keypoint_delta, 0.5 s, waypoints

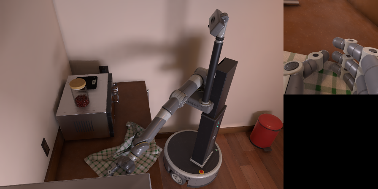R -189 1212 642, -61 47 -63, -79 -27 55, 4, tips 0 -15 176, 30 12 178, 0 12 178, -30 12 178. Camera 2166, -1 64 77, 100 1 0

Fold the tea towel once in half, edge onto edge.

R512459513502511507508513502t500500500i500500500m500500500r500501500
